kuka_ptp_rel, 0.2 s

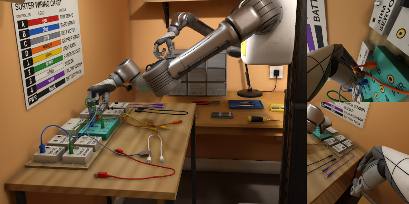R joints 5 55 8 131 75 -81 23, 498 -345 201, -12 32 -94, 94 34 0, 10, tips 17 32 122, 18 70 123, 6 47 80, -11 44 71. L joints 55 25 -73 83 6 -100 54, 711 164 77, 4 70 -72, -100 1 -5, 0, tips 17 -41 133, 17 -63 136, 7 -48 68, -11 -47 60. Torso joints 760. Base. Camera 206 1549 545, 18 -94 -28, -98 -18 -4

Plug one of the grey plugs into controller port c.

R: GRIP(10.4)
L: SET_thumb({thumb_x -2.0, thumb_y 15.1, thumb_z 10.1})
L: SET_index({index_x -3.0, index_y -15.0, index_z 11.1})
L: SET_middle({middle_x 0.1, middle_y -1.5, middle_z -2.3})
L: SET_ring({ring_x -1.0, ring_y -1.0, ring_z -1.0})
